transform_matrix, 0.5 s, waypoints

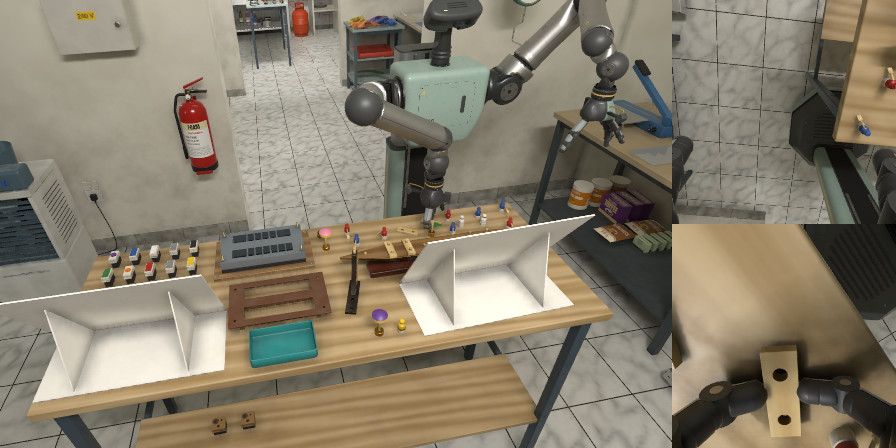R 348 -110 1, 0 0 -100, -82 58 0, 18, tips 0 -20 129, 23 91 138, 0 16 130, -23 98 133. L 418 343 266, 0 0 -100, 0 -100 0, 126, tips 0 76 145, 23 -102 129, 0 -74 147, -23 -102 129. Base. Camera 1442 -634 850, -80 15 -58, 20 98 -3
right matrix: -0.579 -0.815 0.003 0.348 -0.815 0.579 0.005 -0.110 -0.006 0.001 -1.000 0.001; gripper: 0.018; thumb: 0.000 -0.020 0.129; index: 0.023 0.091 0.138; middle: 0.000 0.016 0.130; ring: -0.023 0.098 0.133
left matrix: 1.000 0.000 -0.002 0.418 0.000 -1.000 -0.002 0.343 -0.002 0.002 -1.000 0.266; gripper: 0.126; thumb: 0.000 0.076 0.145; index: 0.023 -0.102 0.129; middle: 0.000 -0.074 0.147; ring: -0.023 -0.102 0.129
base: 0.000 0.000 0.000

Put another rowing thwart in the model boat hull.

right matrix: -0.579 -0.815 0.004 0.348 -0.815 0.579 -0.005 -0.110 0.002 -0.006 -1.000 0.020; gripper: 0.004; thumb: 0.000 -0.017 0.128; index: 0.023 0.092 0.138; middle: 0.000 0.012 0.128; ring: -0.023 0.089 0.140
left matrix: 1.000 0.001 -0.001 0.418 0.001 -1.000 -0.001 0.343 -0.001 0.001 -1.000 0.266; index: 0.023 -0.103 0.129; ring: -0.023 -0.103 0.129
